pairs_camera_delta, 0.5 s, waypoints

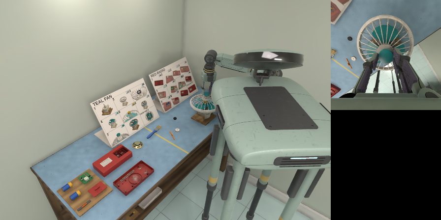R 274 -121 1582, 0 81 58, 99 -9 12, 38. Base. Camera 1043, 0 -81 -58

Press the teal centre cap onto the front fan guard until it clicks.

position x=-2 y=+10 z=+6 grip=-10 | base forward=+0 left=+0 turn_left=+0.0
